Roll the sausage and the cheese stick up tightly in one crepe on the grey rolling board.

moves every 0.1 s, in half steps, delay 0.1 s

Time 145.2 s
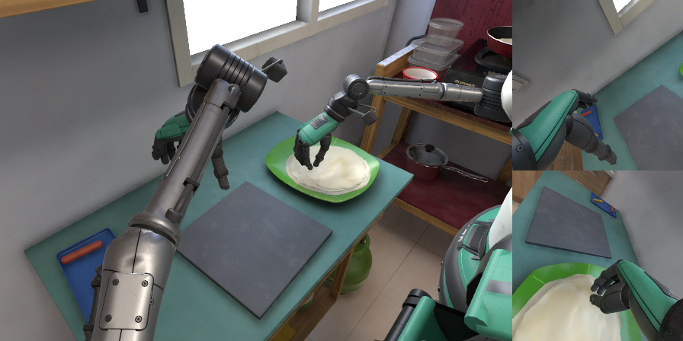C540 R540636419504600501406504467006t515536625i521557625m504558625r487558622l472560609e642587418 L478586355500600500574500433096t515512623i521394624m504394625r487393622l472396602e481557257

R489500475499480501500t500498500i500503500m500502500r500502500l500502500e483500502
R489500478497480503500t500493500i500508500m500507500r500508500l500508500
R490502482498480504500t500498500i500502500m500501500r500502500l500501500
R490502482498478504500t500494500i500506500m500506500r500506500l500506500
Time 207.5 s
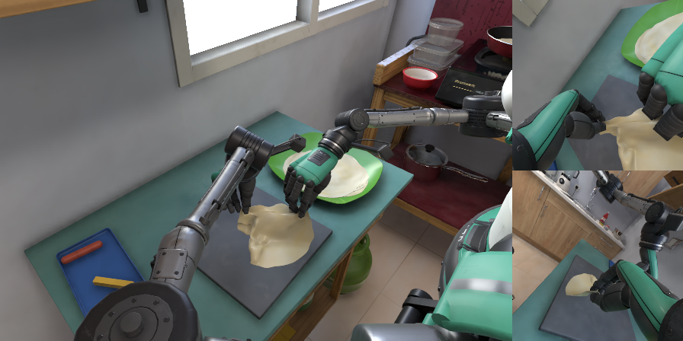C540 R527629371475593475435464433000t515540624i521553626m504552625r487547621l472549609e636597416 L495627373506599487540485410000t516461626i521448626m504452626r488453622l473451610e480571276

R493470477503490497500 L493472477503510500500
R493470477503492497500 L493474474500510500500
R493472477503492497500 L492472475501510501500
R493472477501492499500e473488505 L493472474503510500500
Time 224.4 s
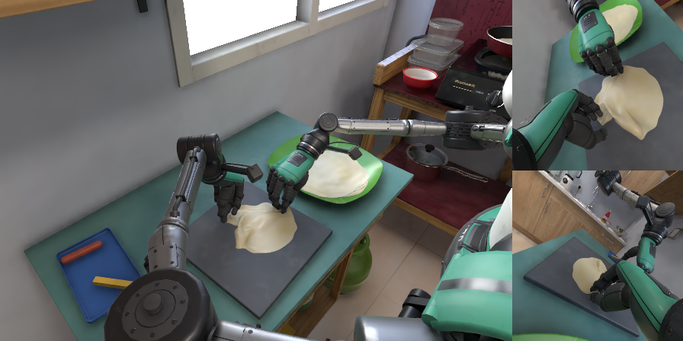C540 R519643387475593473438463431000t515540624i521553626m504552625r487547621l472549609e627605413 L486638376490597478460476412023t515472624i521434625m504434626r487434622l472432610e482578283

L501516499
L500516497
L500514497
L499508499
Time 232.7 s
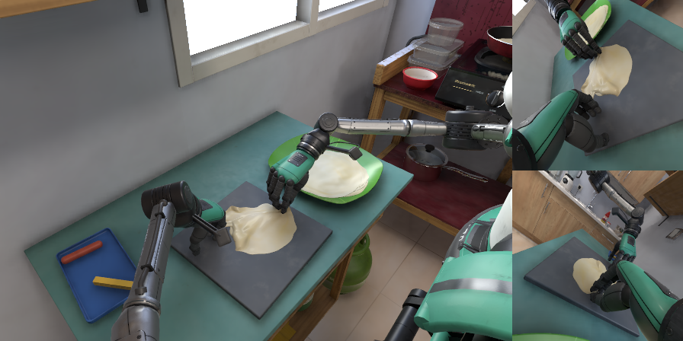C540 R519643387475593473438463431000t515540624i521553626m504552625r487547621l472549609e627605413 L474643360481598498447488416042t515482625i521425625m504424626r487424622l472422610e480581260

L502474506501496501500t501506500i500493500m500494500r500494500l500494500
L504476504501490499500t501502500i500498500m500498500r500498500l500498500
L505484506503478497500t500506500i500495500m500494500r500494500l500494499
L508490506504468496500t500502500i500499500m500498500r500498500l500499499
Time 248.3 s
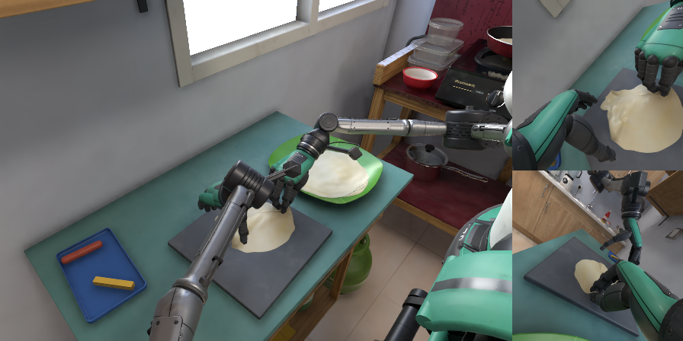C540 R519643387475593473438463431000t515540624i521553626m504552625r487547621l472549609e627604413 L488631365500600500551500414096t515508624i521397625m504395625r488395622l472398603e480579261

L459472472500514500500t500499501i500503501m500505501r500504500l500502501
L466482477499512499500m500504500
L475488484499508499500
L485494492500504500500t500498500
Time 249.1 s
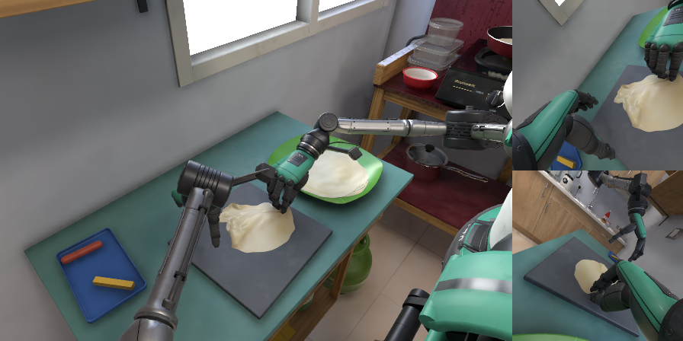C540 R519643387475593473438463431000t515540624i521553626m504552625r487547621l472549609e627604413 L478624359500600500539500408091t515506624i521400626m504400625r488399622l472400605e481575251

Lt500501500i500499500m500499500
Lt500503500i500497499m500498500r500499500
Lt500504499i500496499m500496500r500497500l500498499
Lt500504499i500495499m500495500r500495500l500497498
Lm500495500r500495500l500496498
Lm500497500
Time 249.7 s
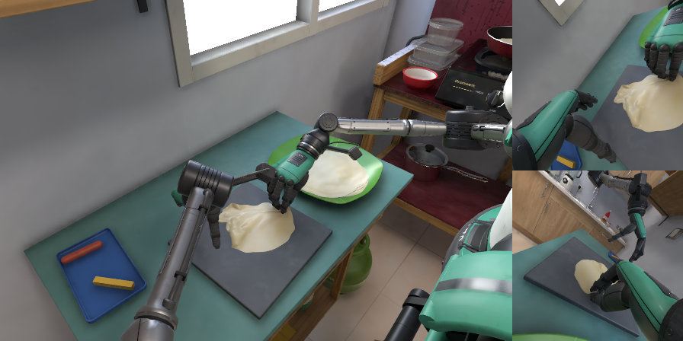C540 R519643387475593473438463431000t515540624i521553626m504552625r487547621l472549609e627604413 L478624359500600500539500408096t515511623i521395624m504396626r488396622l472398604e481575251

hold
hold
L503500503500504500500i500499500m500501500r500501500l500501500
L505500506497510500500t500498501i500501501m500503500r500503500l500502501
L507500507496516501500t500496501i500503501m500501500
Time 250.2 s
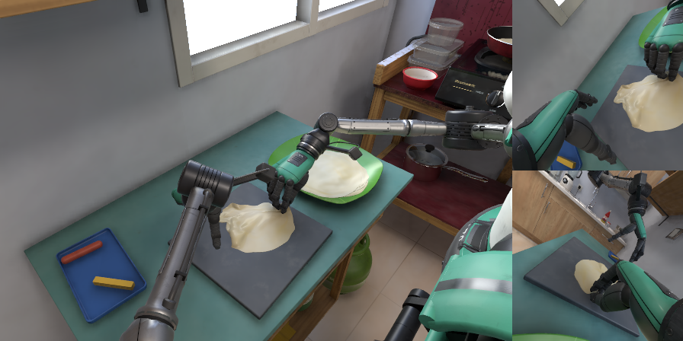C540 R519643387475593473438463431000t515540624i521553626m504552625r487547621l472549609e627604413 L478624359500600500538500407096t515512623i521396625m504394626r488393622l472396602e481576252

L506500510496522501500t500498501m500501500
L508500512496526501500t500497501i501500500r500503500l500502501
L509500513496528501500t500490502i500503501m500503500r500505500l500504502
L509500513496528501500t500498500i500499500m500502500r500502500l500499500
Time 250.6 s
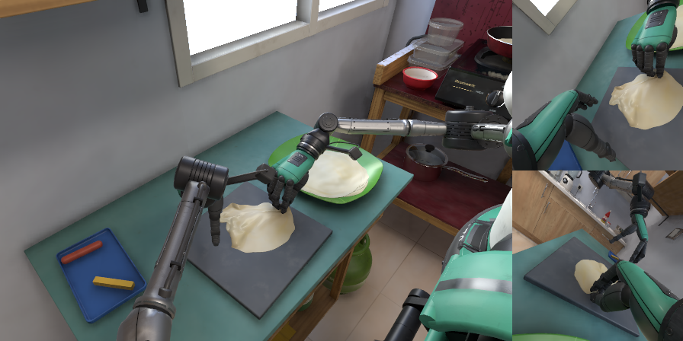C540 R519643387475593473438463431000t515540624i521553626m504552625r487547621l472549609e627604413 L479625361499600497523497403096t515508624i521399626m504396626r488397622l472398603e481576254

L508502512494528500500t500498500i500501500m500504500r500504500l500502501
L508502512493528501500t500500499m500504500l500504502e496494522
L508500512494528502500t500497500i500503499m500504500r500505500l500506503
L508502512496528501500t500497500i500503499m500504500r500504500
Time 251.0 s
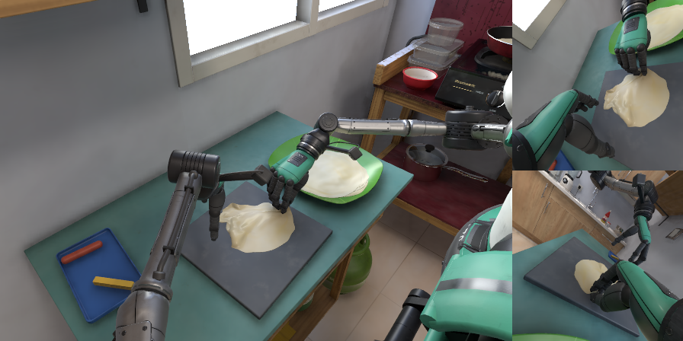C540 R519643387475593473438463431000t515540624i521553626m504552625r487547621l472549609e627605413 L481625363498600493504494400088t515504625i521402627m504399625r488402622l472400604e480575259

L506504510496528501500t500496500i500505499m500505500r500505500l500501501
L506504510493528501500i500501499m500505500l500501501
L505504509493528501500t500497500i500502500m500505500r500504500l500503501
L505506509496528501500t500497500i500503500m500505500l500504502
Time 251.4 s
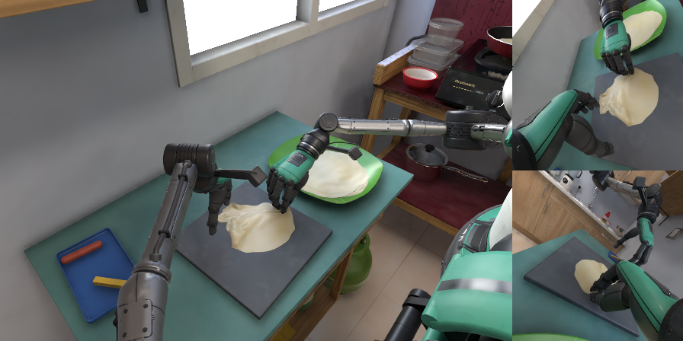C540 R519643387475593473438463431000t515540624i521553626m504552625r487547621l472549609e627605413 L482626366494599490483489402078t515499625i521408626m504405625r488407622l472404607e480576264

L507508507496528501500t500497500i500504500m500505500r500505500l500503501
L505506506496528501500t500497500m500505500l500504501
L505506506493528501500t500497500i500503500m500505500r500505500l500506501
L504508504493528501500t500497500i500504500m500504500
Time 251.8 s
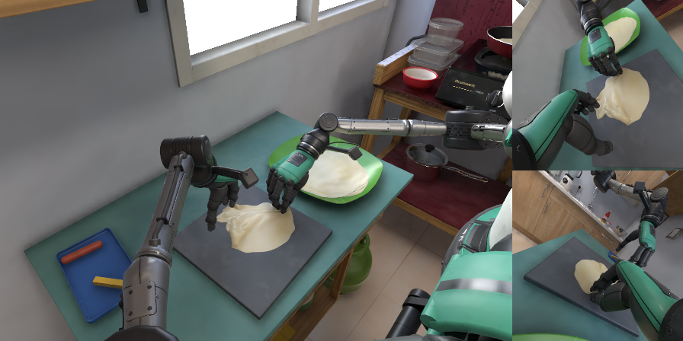C540 R519643387475593473437463431000t515540624i521553626m504552625r487547621l472549609e627605413 L483627367491599487460485409069t515495625i521411626m504412625r488413622l472410609e480577270

L504508504494528502500t500497500m500505500r500504500l500504500
L504508504496528501500t500497500i500504500e501498526
L503510503494528500500t500497500i500504500m500505500r500504500l500504500
L503510503493528501500t500497500i500504500
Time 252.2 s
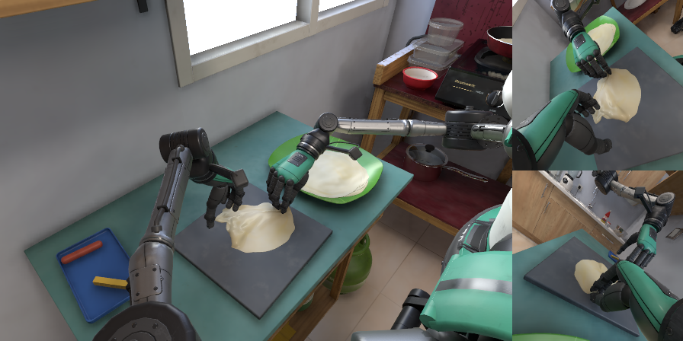C540 R519643387475593473438463431000t515540624i521553626m504552625r487547621l472549609e627605413 L484629368486598485442480421060t515492625i521416626m504418626r488417622l472416609e480577275

L501512501494526502500t500496500i500504500m500503500r500503500l500503500
L503518500496522501500i500504500
L501524499497516500500t500496500
L499530499i500502500m500501500
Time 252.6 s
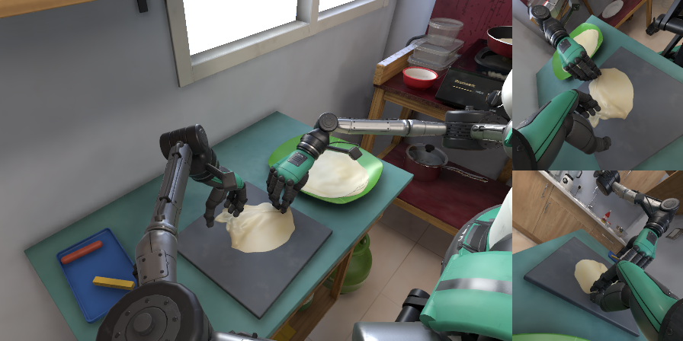C540 R519643387475593473438463431000t515540624i521553626m504552625r487547621l472549609e627605413 L484631369483597485430477433052t515488625i521420626m504422626r488421622l472419609e481578280

L499530499t500492499i500505499m500503499
L500520500t500498500i500500499m500500499
Li500499500m500499500
hold
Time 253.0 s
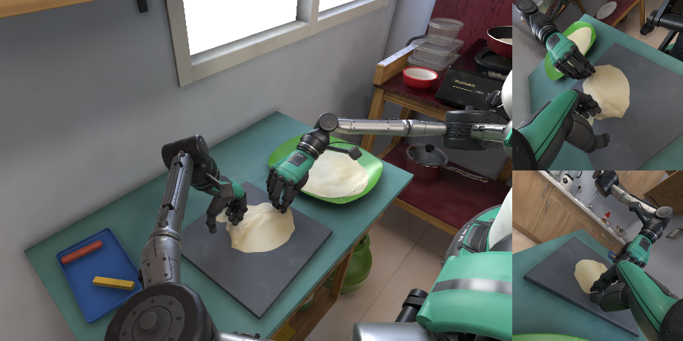C540 R519643387475593473438463431000t515540624i521553626m504552625r487547621l472549609e627605413 L484638369482597484426476437043t515482624i521425625m504424625r488421622l472420609e482581281

hold
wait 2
L499504499
L497510497
L497512497
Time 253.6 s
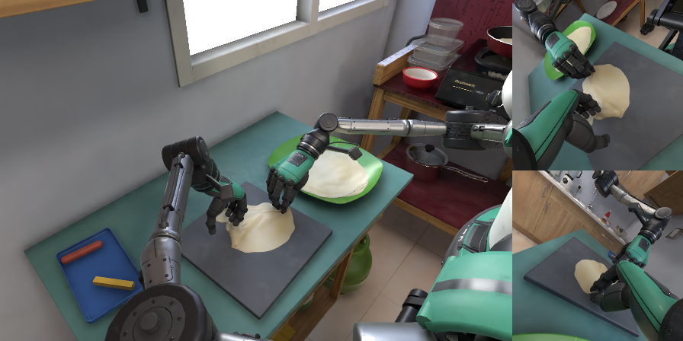C540 R519643387475593473438463431000t515540624i521553626m504552625r487547621l472549609e627605413 L484639369482597484426476437046t515484625i521423625m504422625r488421622l472420609e482581281

L499512499
L497512500
L497510500
L499506499
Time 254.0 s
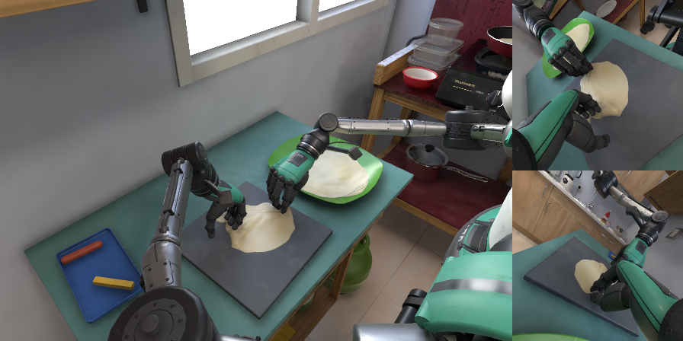C540 R519643387475593473438463431000t515540624i521553626m504552625r487547621l472549609e627605413 L483641368482597484426477437046t515484625i521423625m504422625r488421622l472420609e482582281

L497502497
L492502494i500499500
L488504492
L485504492
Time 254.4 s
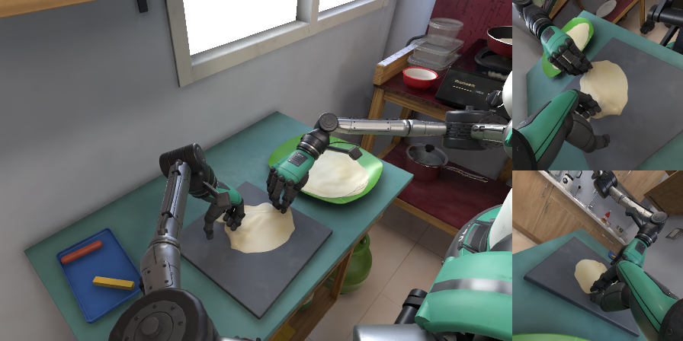C540 R519643387475593473438463431000t515540624i521553626m504552625r487547621l472549609e627605413 L482642368483597485426477437046t515484625i521422625m504422625r488421622l472420609e482583281

L485504492499500501500
L485504489
L485502489e498492494
L486504491i501500500
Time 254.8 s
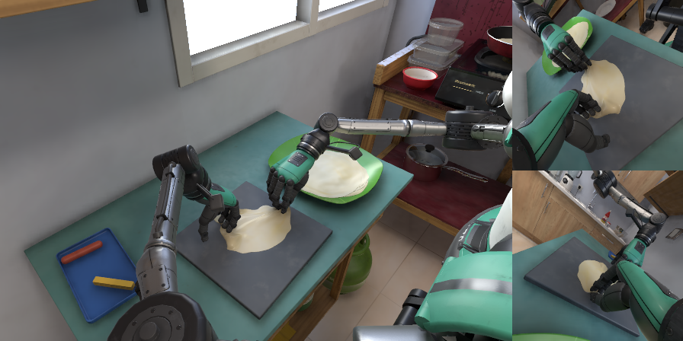C540 R519643387475593473438463431000t515540624i521553626m504552626r487547621l472549609e627605413 L480642366482597485426477437047t515484625i521422625m504422625r488421622l472420609e482583280

L486504494
L489504494i500502500
L490504495
hold
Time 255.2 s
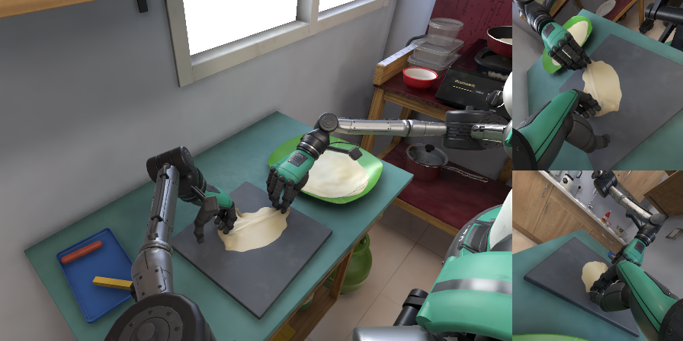C540 R519643387475593473438463431000t515540624i521553626m504552626r487547621l472549609e627605413 L478641365483597485426477437048t515484625i522420625m504422625r488421622l472420609e481582279

Li500504501
hold
Li499504500
Li499504500
L497504497i499504499
L499494499
L500484500i500504499
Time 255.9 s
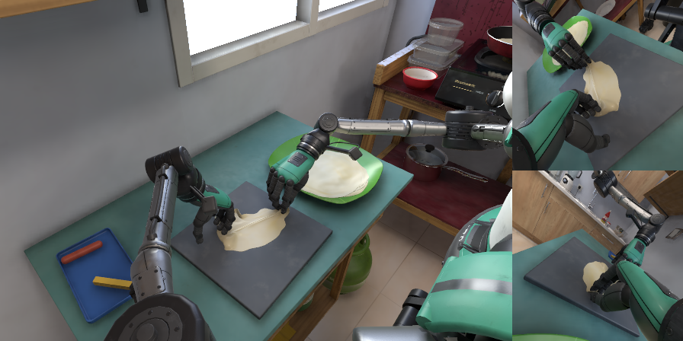C540 R519643387475593473438463431000t515540624i521553626m504552626r487547621l472549609e627605413 L477641365483597484426477437046t515484625i521423626m504422625r488421622l472420609e481582279

L503472503500498500500i501500500
L501468501501496499500t500499500i500499500m500501500r500501500l500501500
L495468497506490495500
L489472491507486493500m500502500r500502500l500502500
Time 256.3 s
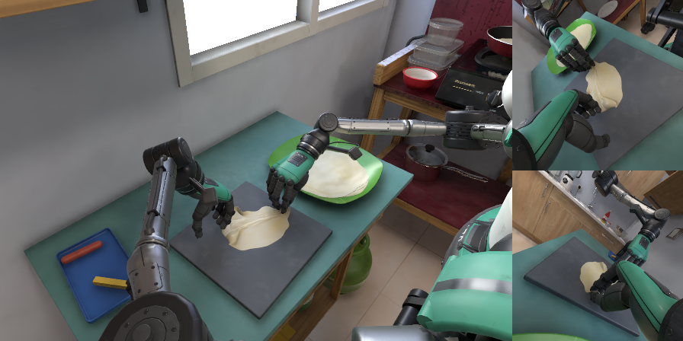C540 R519643387475593473438463431000t515540624i521553626m504552625r487547621l472549609e627605413 L477636365484597485428478435045t515483625i521424625m504423625r488422622l472420609e481580278

L485476486509484492500l500501500
L481478485509484492500m499500500r500502500l500501500
L477482483509486492500t500499499i500501500m500501500
L476488482507488493500i500499500m501500500l500501500
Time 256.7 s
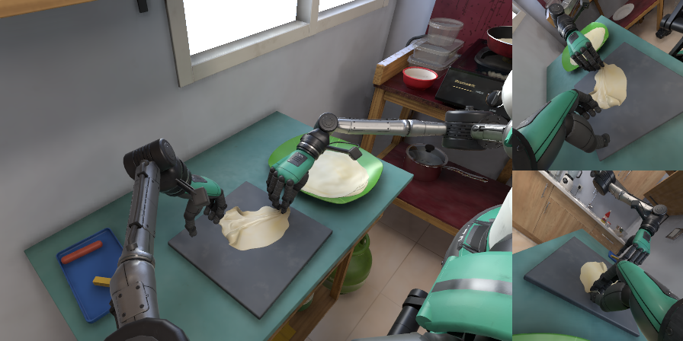C540 R519643387475593473438463431000t515540624i521553626m504552625r487547621l472549609e627605413 L474631363491599490435486425044t515483625i521424625m504424625r488424622l472422609e480579272

L478494482506490495500t500495499i500502500m500501500
L484496485503492497500t499500500i500499500
L492500491501496499500t500497500i500502500m500501500
Lt500502500i501500500
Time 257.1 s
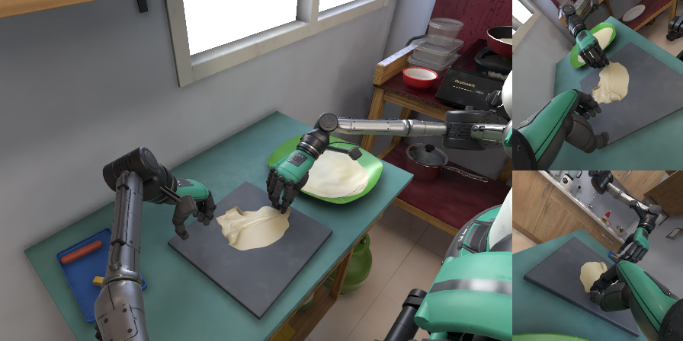C540 R519643387475593473438463431000t515540624i521553626m504552625r487547621l472549609e627605413 L470629359495600493440491421041t515480624i521424625m504425625r488424622l472422609e480580267

L500500500
hold
Lm500499500
L504498502500496500500i499500500
L510498505501490499500i499499500r500499500l500499500e499492493
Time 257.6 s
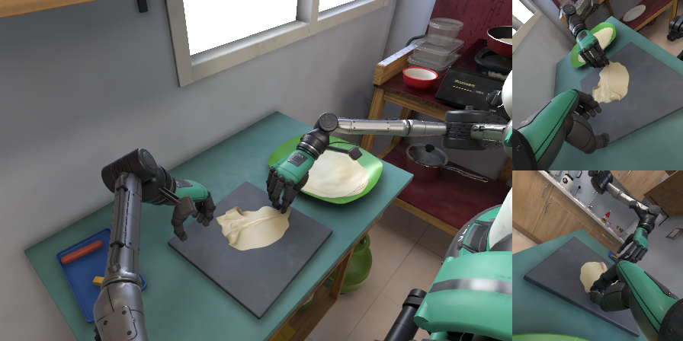C540 R519643387475593473438463431000t515540624i521553626m504552625r487547621l472549609e627605413 L470630359495600493440492421042t515482624i522425625m504425625r488424622l472422609e480580266

L514500506501482499500
L519500510501478499500t500501500i500499500m500499500
L523500511503474500500l500499500
L525500513503472500500t500502500i500499500m500498500r500499500
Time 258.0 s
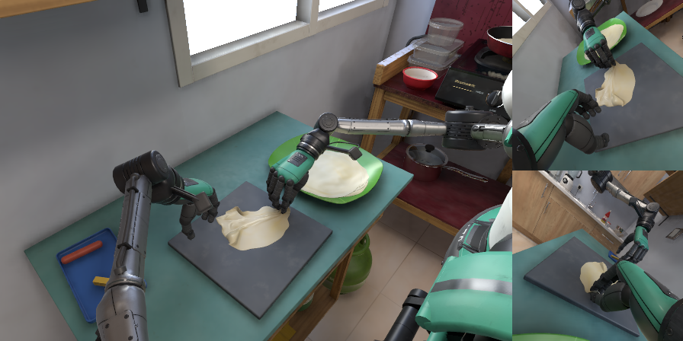C540 R519643387475593473438463431000t515540624i521553626m504552625r487547621l472549609e627605413 L473630361497600494451493413043t515482624i521424625m504424625r488423622l472421609e480579264

L526502514504470499500m500499500l500499500
L529502514504470499500i500498500m500499500r500498500l500498500
L529502514503470500500
L529502514503470500500t500502500i500498500m500499500r500498500
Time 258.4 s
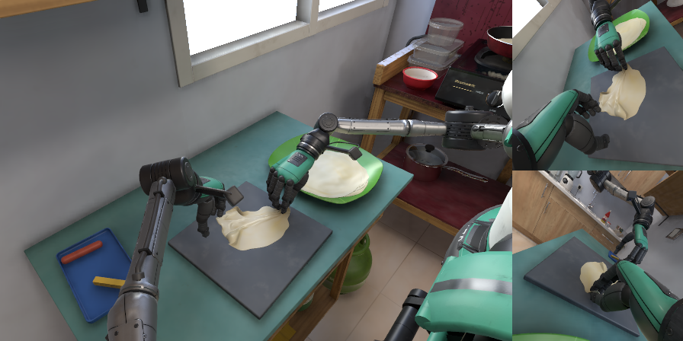C540 R519643387475593473438463431000t515540624i521553626m504552625r487547621l472549609e627605413 L479630364498600495472495404046t515484624i521422625m504422625r488422622l472420609e480579261

L529502514504470499500m500499500
L530500513504470499500m500498500l500499500
L530502513503472500500
L530504513503472500500t500501500i500499500r500499500l500498500e498494507
